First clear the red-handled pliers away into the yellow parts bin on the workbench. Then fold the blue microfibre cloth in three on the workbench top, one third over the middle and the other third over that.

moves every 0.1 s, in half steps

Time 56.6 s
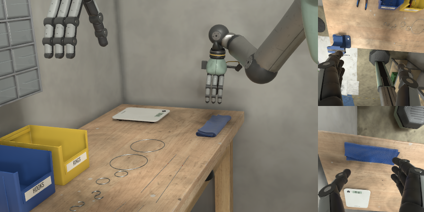C515 R548598633492600503479501402100t500441645i523558646m500558646r477558647e574558554 L461521443500600500538500592126t500576645i523426647m500426647r477426647e502437381

done
